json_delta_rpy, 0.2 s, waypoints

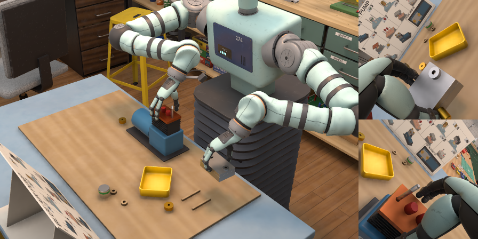R 401 9 956, 0 0 -100, 100 -1 0, 71, tips 12 -3 105, 18 81 105, 3 81 105. L 419 278 925, 0 0 -100, -97 26 0, 52, tips 12 -7 105, 17 -73 105, 3 -71 105. Base. Camera 1161 1010 1767, -53 -65 -55, -78 63 1

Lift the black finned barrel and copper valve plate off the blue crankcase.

{"right": {"position": {"x": -0.6, "y": -1.2, "z": 1.0}, "grip": 0.87, "thumb": {"thumb_x": 0.1, "thumb_y": 0.1, "thumb_z": 0.0}, "index": {"index_x": 0.0, "index_y": 0.2, "index_z": 0.0}, "middle": {"middle_x": 0.0, "middle_y": -0.4, "middle_z": 0.0}}, "left": {"position": {"x": -16.7, "y": 5.6, "z": -26.1}, "rotation": {"roll": 0.1, "pitch": 0.2, "yaw": 0.0}, "grip": 0.48, "thumb": {"thumb_x": 3.1, "thumb_y": -37.7, "thumb_z": -9.4}, "index": {"index_x": 0.6, "index_y": 23.9, "index_z": -3.0}, "middle": {"middle_x": 0.4, "middle_y": 14.1, "middle_z": -3.0}}, "base": {"forward": 0.0, "left": 0.6, "turn_left": 0.0}}
